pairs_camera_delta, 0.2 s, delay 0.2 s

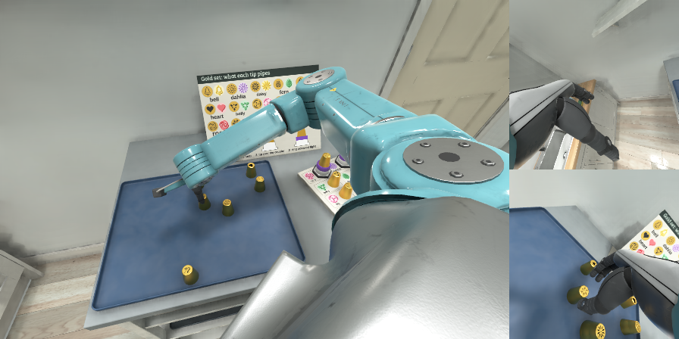R -154 60 651, 1 69 72, -27 -69 67, 50, tips 15 14 125, 21 79 125, 4 79 126. L -506 -35 5, 0 70 72, 79 44 -43, 96, tips 15 12 123, 21 -106 124, 4 -106 125. Base. Head -52 46. Camera 1406, 0 -69 -72

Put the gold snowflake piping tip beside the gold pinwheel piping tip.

R: position x=-1 y=+22 z=+23 rotation rx=+0.0 ry=-0.2 rz=+0.1 thumb thumb_x=+0 thumb_y=+0 thumb_z=+0 index index_x=+0 index_y=+0 index_z=+0 middle middle_x=+0 middle_y=+1 middle_z=-1 | L: position x=+0 y=+0 z=+0 | base forward=+0 left=+0 turn_left=+0.0
